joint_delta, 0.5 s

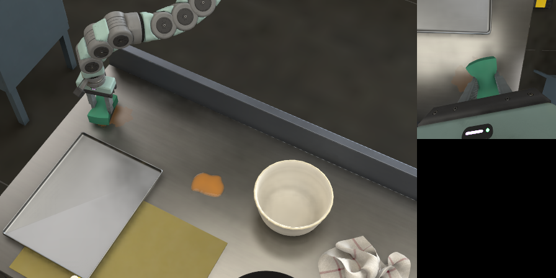R joints 65 9 -26 16 -44 -33 -59, 553 -288 22, -1 0 -100, 25 -97 0, 42. Torso joints 504. Base. Camera 1470 646 1729, -48 -28 -83, -49 87 -1

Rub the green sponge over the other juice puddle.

R428465482541419495450498 T501 B500500500
